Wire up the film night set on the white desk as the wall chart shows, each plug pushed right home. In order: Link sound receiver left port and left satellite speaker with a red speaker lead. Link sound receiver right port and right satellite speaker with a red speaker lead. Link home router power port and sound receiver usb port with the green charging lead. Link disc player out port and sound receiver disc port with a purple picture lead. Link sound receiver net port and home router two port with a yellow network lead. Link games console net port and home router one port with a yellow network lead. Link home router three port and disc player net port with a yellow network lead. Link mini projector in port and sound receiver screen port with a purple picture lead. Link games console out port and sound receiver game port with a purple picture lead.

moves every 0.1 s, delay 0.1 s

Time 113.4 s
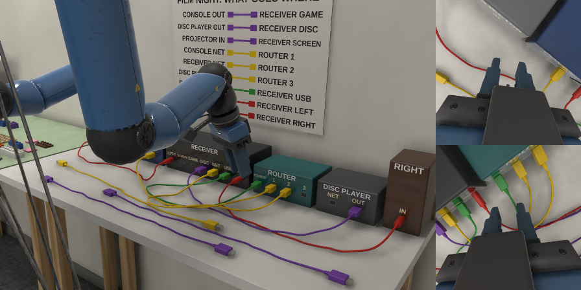C517 R513591486528595515545501411028e464545405 L421591559506595532599500483028e380545471

R462501502500520501500 L453500519500481500500
R461501502500520502500 L451500518500480500500
R461501502500520502500 L451500518501480501500
R462502501500521502500 L452500518501480501500
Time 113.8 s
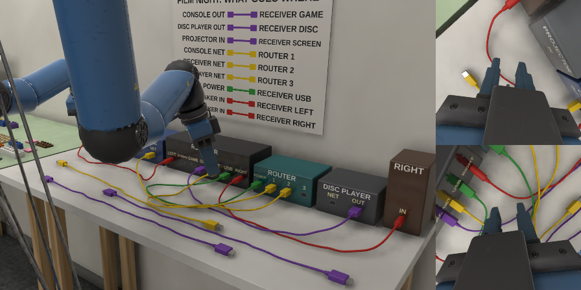C517 R496591487529596506516502401028e461545406 L400591567496595532599500513028e378545473

R463502501500521502500 L453500518501480501500
R462502502500520502500 L452500518500481501500
R461502504500520502500 L452501518500481501500
R462502504500520502500 L451501518501480501500
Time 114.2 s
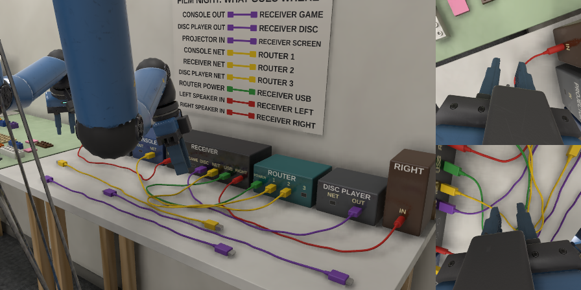C517 R479591488528596498485502401028e459545410 L378590575486594530591500542028e376544478

R463501504501520502500 L451500517501480501500
R465501503501519502500 L452499517500481501500
R469500502501516502500 L457499516500483500500
R475501501500513501500 L466500512501486500500
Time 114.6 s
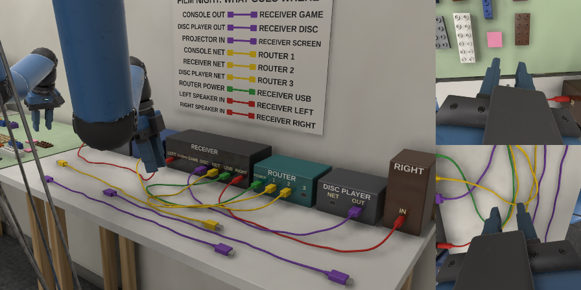C517 R463591489524597491457502410028e456543416 L357589583477594524574501567028e373541488

R483501501500509501500 L477501507501491501500
R493501500500504501500 L489501503500496501500
hold
hold
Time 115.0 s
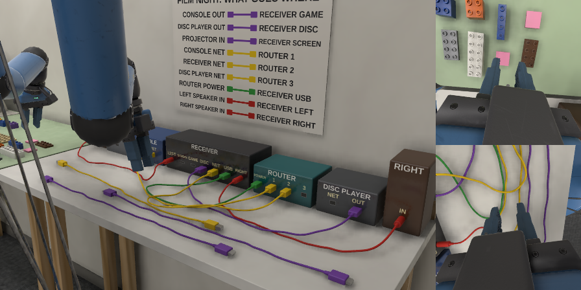C517 R457590490522597488447502415028e454542419 L348589586474594522566501575028e370539494

R500502500
hold
hold
B500495500
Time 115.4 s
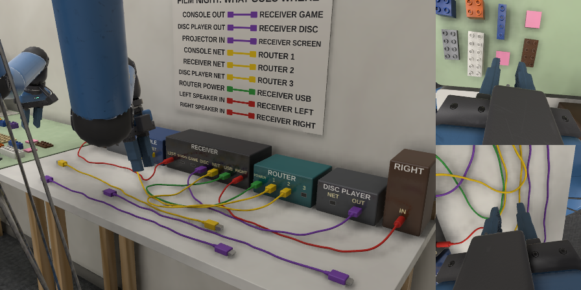C517 R457590490522597488447502415028e454542419 L349589586474594522566501575028e370539494

B498484500
B497471501
B496461501
B495452501
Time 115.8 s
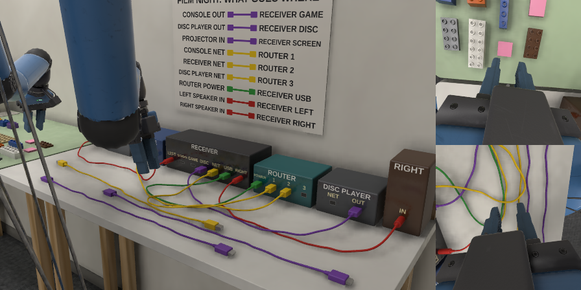C517 R462590484522597488447502415028e459542414 L354590580474594521566501575028e375539489

B494446501
B494444501
B495446501
B495451501
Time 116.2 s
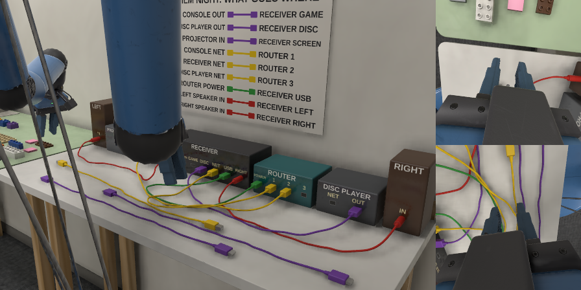C517 R480590467522597489447502415028e476542398 L372589563474594522566501575028e391539473

B496458501
L499503501 B497467501
B498479501
hold
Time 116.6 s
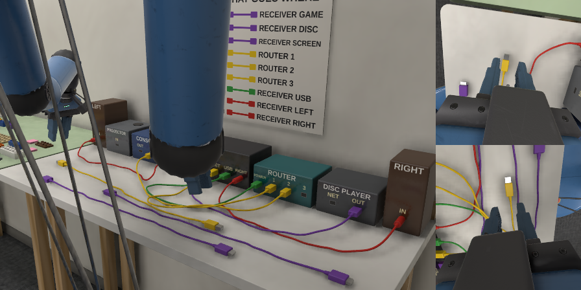C517 R493590455521597489448502415028e490542385 L384589551474594522566501576028e405539460

hold
hold
hold
hold
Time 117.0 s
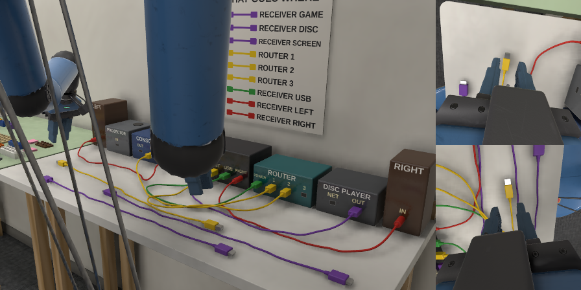C517 R492590456522597489448502415028e491542384 L383590551474594522565501576028e406539458

hold
hold
hold
hold
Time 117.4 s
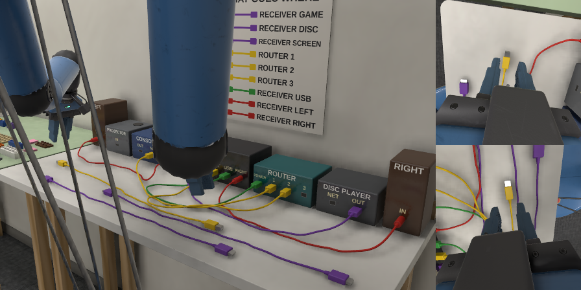C517 R493590455522597489448502415028e491542384 L384589550474594522566501576028e406539458

hold
R504506497498502498500 L500501500
R508512494497505496500
R509514493496505495500
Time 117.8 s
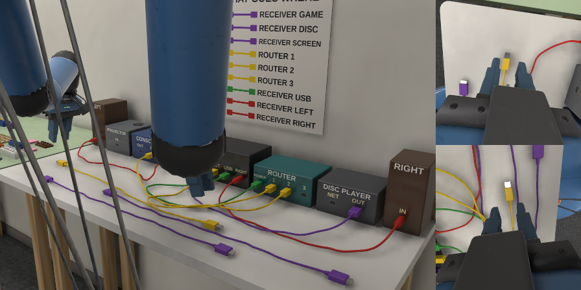C517 R494592454523596486446501416028e491542384 L384589550474594522566501576028e406539458

R508512494496504495500
R504508496498503497500
hold
hold
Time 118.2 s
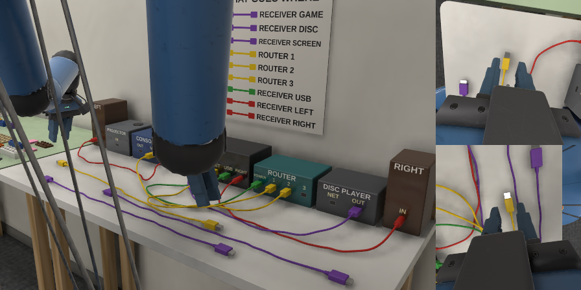C517 R496596452528594481441501419028e491542385 L384589551474594522566501576028e406539458

hold
hold
R500510501500499500496 L502512498500499500500
R500519501500498500500 L503523497
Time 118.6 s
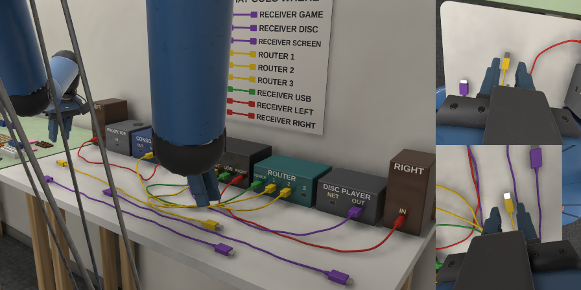C517 R496596452528594481441501419028e491542385 L384589550474594522565501576028e406539458

R500521501 L504529495500499500500
R500520500500499500506 L505529495501498500500
R500518500 L504526495
R501515500 L501522497
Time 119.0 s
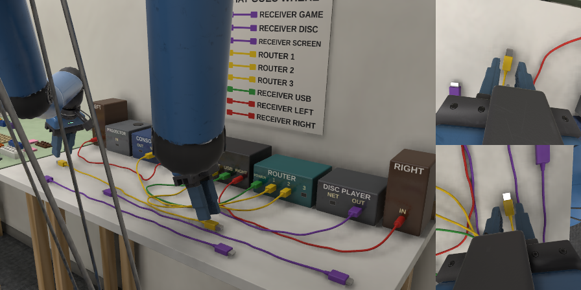C517 R497604452528594481443501418024e491542386 L386601549473594522564500577028e407540457

R503510503 L500518499
R504505506 L500515500
R503504505 L500509500
R501505502
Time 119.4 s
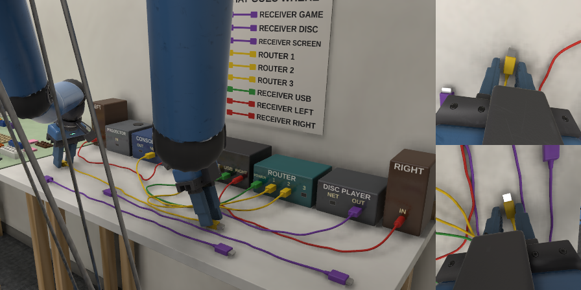C517 R498607454528594481443501418024e491541387 L386608548473594522563500577027e407540457

R500505500 L500503500500499500500
hold
hold
R499502501500499500476 L500503500500500500472
hold
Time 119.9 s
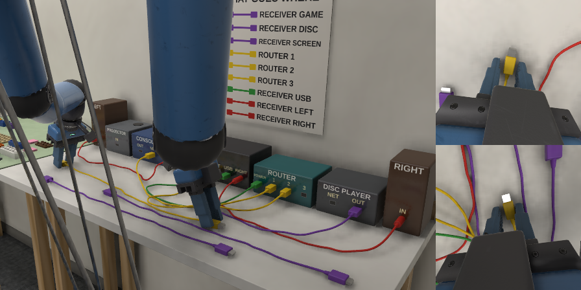C517 R498608454528594481443501418024e491541388 L386608548473594522563500578028e407540457

hold
R500502500
hold
hold
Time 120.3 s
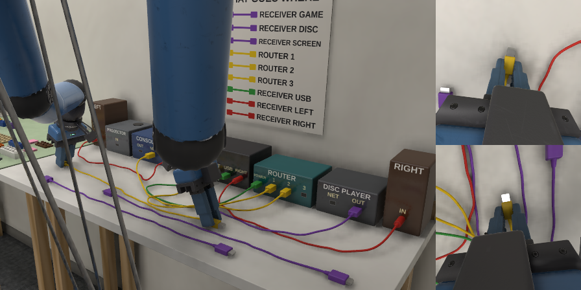C517 R498608454528594482444501417015e491541388 L386608548473594522563500578015e407540457

hold
hold
R500495502500498500500 L503490501500504500500
R500488504500496500500 L509478503500508500500
R502482507500494500500 L521471507500509500500
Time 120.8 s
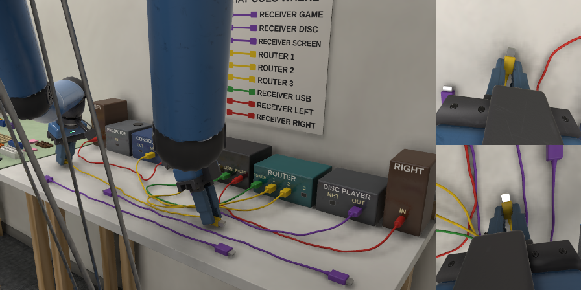C517 R498606455529594482446501416015e491541388 L387604549474594523566500575015e407540456

R506479510500493500500 L533470509500509500500
R512480514500494500500 L543472508500509500500
R517482517500495500500 L547477503499509500500
R521482517499494500500 L547484491499511500500
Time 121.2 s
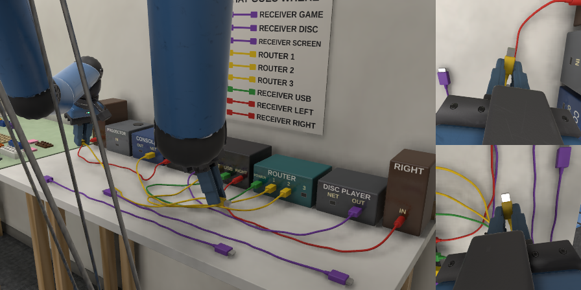C517 R502597460530594485454501411015e491541390 L403591552477594527576500565015e411540456

R523483516500492500500 L547490480500513499500
R526487510500489500500 L545495475500513499500
R528491504500486500500 L544496474500514500500
R526495499500484499500 L544498472500514500500
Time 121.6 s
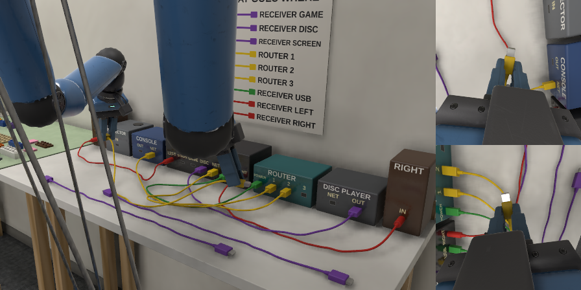C517 R512589466531594489467500406015e494539394 L423586543483594530587500550015e415542450

R524498497501483499500 L544499472500514500500
R522500495500484500500 L543499472500514500500
R521501494500484500500 L543499471499514499500
R522502494500483500500 L543498470499514499500
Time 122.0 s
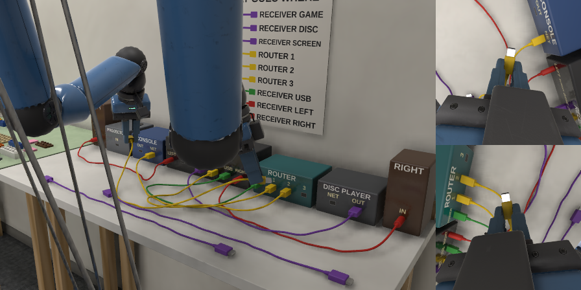C517 R523588464533594497491500400015e497541388 L443585531489594533596500530015e416544441

R522502494500483500500 L543497470500514500500
R521502495500484499500 L544496471500514500500
R521502495500484499500 L546497470499514499500
R521502496500484500500 L546498470499514499500
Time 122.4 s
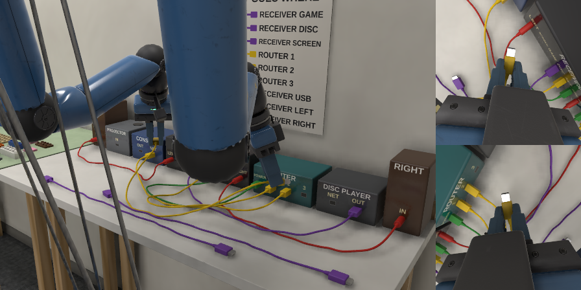C517 R533588462533594506517500401015e499543382 L462582518497594535600500508015e417545435

R521502496500483500500 L546499470500514500500
R520502496501483500500 L546500471500514500500
R520503494500484500500 L545500470499514499500
R520505494500484499500 L544499470499514499500
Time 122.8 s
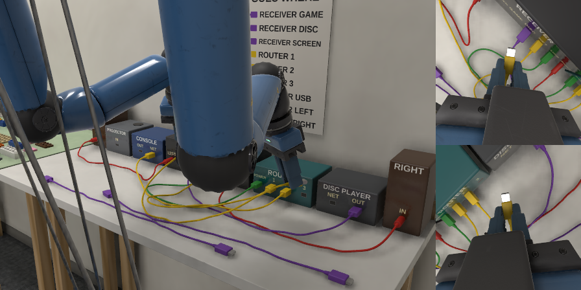C517 R542588460530594515542501409015e500544377 L482581504504594534599501487015e421545434

R520506495500484500500 L543498470500514500500
R520509496500484500500 L544497470500514500500
R520514497500484500500 L545497469499514499500
R517518499500486500500 L545498470499514499500
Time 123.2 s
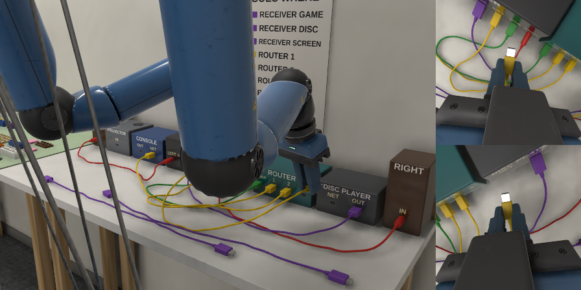C517 R551591459526594522563501422015e502545374 L502579491511594533594501466015e427544434

R515519501500488500500 L544499471500514500500
R510518502500490499500 L540500474500513500500
R506516502500492499500 L534502479500512499500
R504515503500494500500 L522509489500511499500
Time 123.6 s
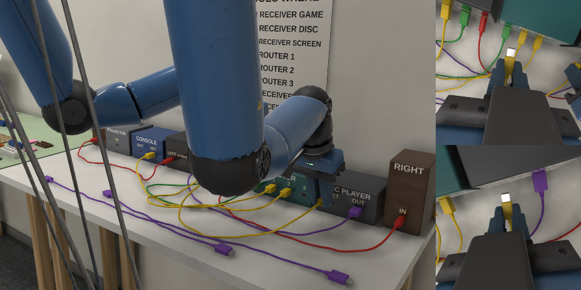C517 R557599459522594526576500435015e504544374 L521578479518594530585501448015e436542434

R503514504501495500500 L512516497499509499500
R501509503 L505513501499505499500
L501505501500502500500
hold
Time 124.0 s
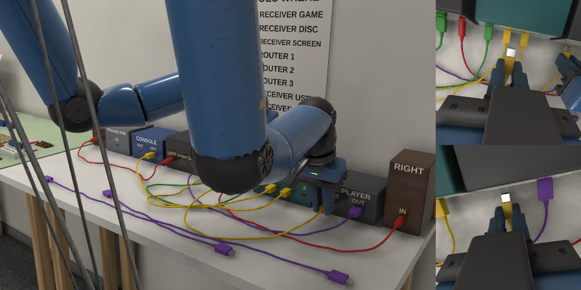C517 R558603460520594528579501439015e505544375 L526583477522594527579499439015e439541434

L499501500
hold
hold
R501502500
R503501500499499501500
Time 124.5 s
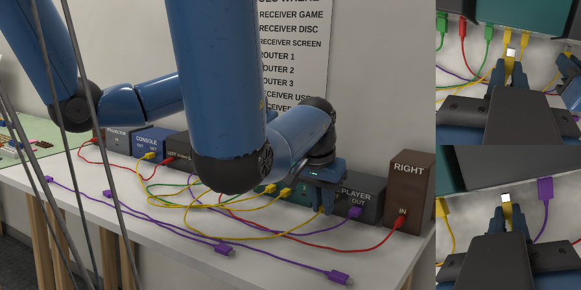C517 R558603460520594528579501439015e505544375 L525582477521594527579500438015e439541434

R504501501
R504501502
R504501503
R503502504
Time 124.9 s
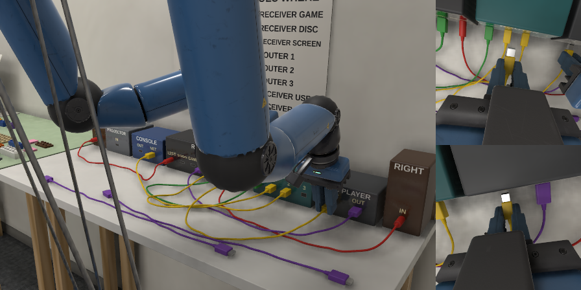C517 R560603461519594527580501440015e506544376 L525582477521594527579500438015e439541434

R503502504
R503502504
R504501505
R505502504500500499500
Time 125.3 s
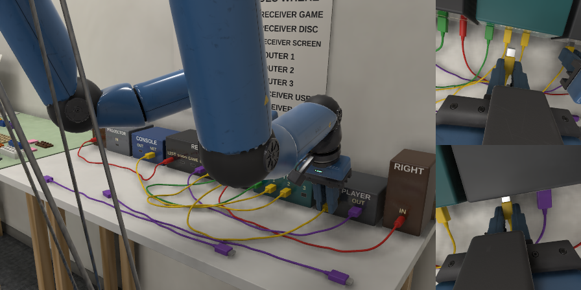C517 R560603463519594527580501440015e507543378 L525582477521594527579500438015e439541434

R505502505
R505502505
R506502506
R507502507
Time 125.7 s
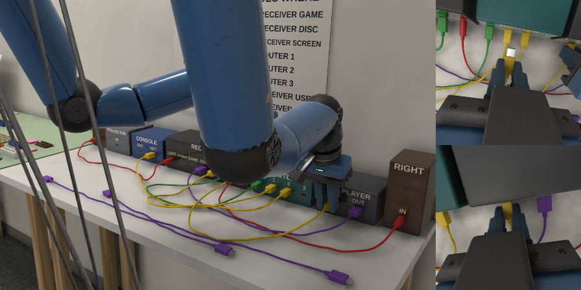C517 R561603463519595526580501440015e508543380 L525582477521594527579500438015e439541434

R507502507
R507502507
R507502508
R509502510
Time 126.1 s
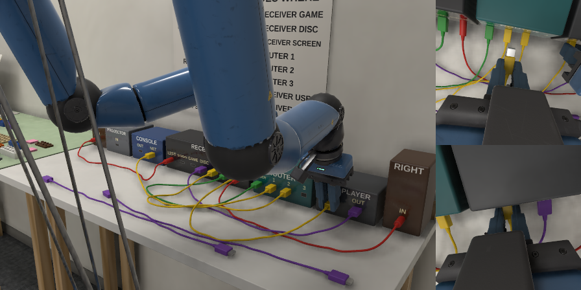C517 R562602465518595526580501440015e509542381 L525582477521594527579500438015e439541434

R510502510
R502503501500500500500 L502503502
R502503501501500499500
hold
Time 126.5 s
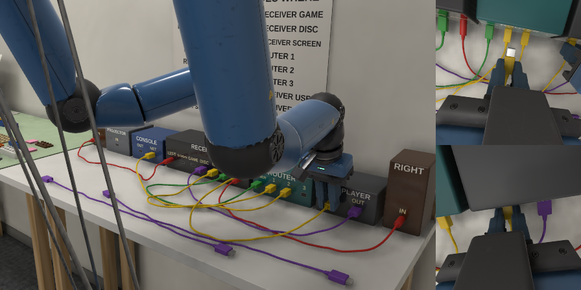C517 R562602465518595525580501440015e509542382 L525582477521594527579500438015e439541434

hold
hold
hold
R504502502501500499500
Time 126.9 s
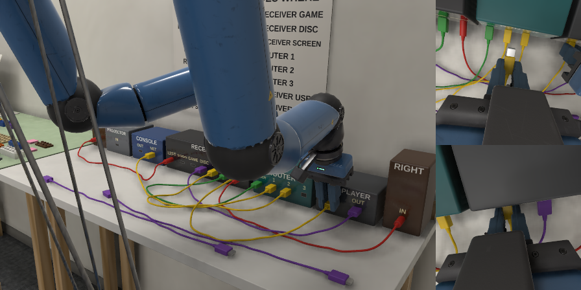C517 R562602465518595526580501440015e509542381 L525582477521594527579500438015e439541434

R504502502501500499514
R503502502501500499509
hold
hold
R503502501
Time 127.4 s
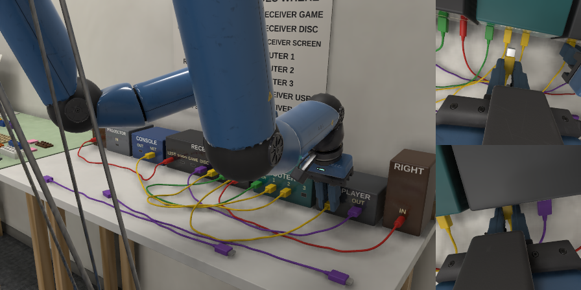C517 R562602465519595526580501440017e509542381 L525582477521594527579500438015e439541434

hold
R499499499
R498490497500503500500
R497479494500505500500
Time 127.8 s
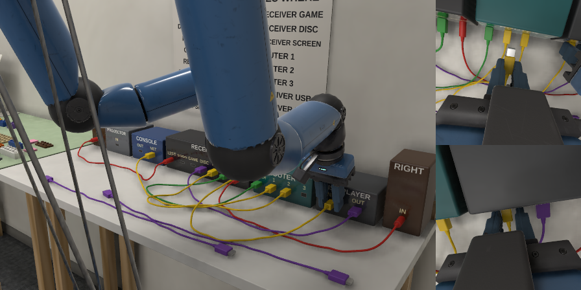C517 R563602465519594527580501440024e509542381 L525582477521594527579500438015e439541434

R498468493501505500500
R499460493500506499500
R500455494500506499500
R501453496500506500500
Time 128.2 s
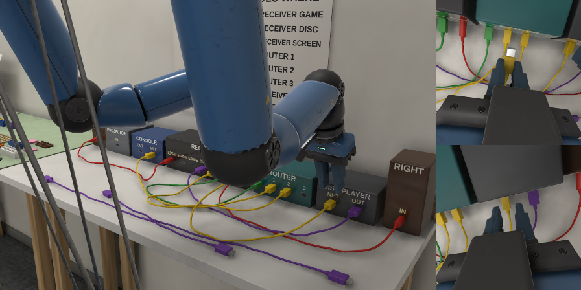C517 R562588462522594526575501434024e507543379 L525582477521594527579500438015e439541434

R503453494500507500500
R505455490500508500500 L502502499
R510465482500513500500 L512502493
R515476476500517500500 L523503488
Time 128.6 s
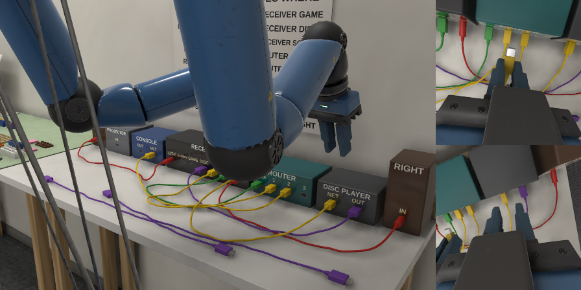C517 R563567459525594524568501426024e509542381 L526582477521594527579500438015e439541434

R515489475500516500500 L532512485
R513498479501513500500 L534524484500499500500
R508502488500508500500 L525535488
L514541494
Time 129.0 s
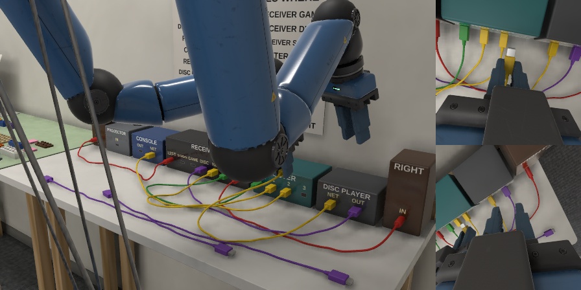C517 R569560449530594519549502413024e510542380 L538587471520594527579501439015e449536434

L508535501
L506524505
L504513504
hold
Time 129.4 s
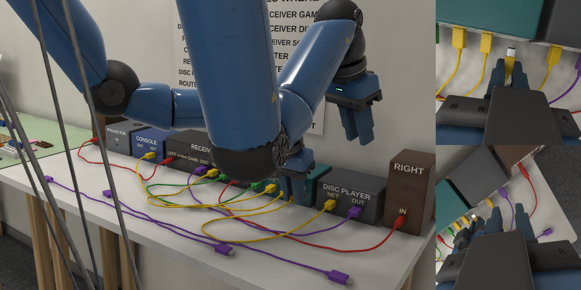C517 R569560448530594517547501412024e510542380 L543601471521594527579500439015e455533435

hold
hold
hold
hold
